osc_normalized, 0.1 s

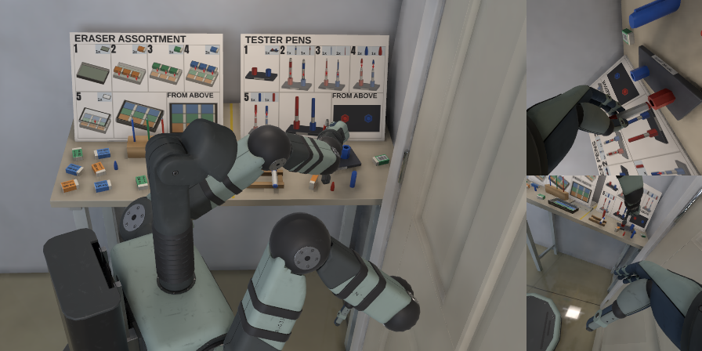R 372 -75 110, -34 24 -91, 65 76 -4, 81, tips 13 -10 103, 18 89 104, 3 89 105, -11 90 102. L 630 425 105, 0 87 -49, -99 -6 -11, 6, tips 13 -28 105, 20 -47 106, 6 -46 105, -9 -36 48. Base. Camera -169 -718 1158, 36 66 -66, 89 -44 4

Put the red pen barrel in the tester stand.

[0.000, 0.000, 0.000, 0.000, 0.000, 0.000, -1.00, 0.000, 0.000, 0.000, 0.000, 0.000, 0.000, 0.000, 0.000, 0.000, 0.000, 0.000, 0.000, -0.001, -0.005, -0.003, -0.019, -0.008, 0.003, 1.00, 0.000, 0.000, 0.000, 0.000, 0.000, 0.000, 0.000, 0.000, 0.000, 0.000, 0.000, 0.000, 0.000, 0.000, 0.000]
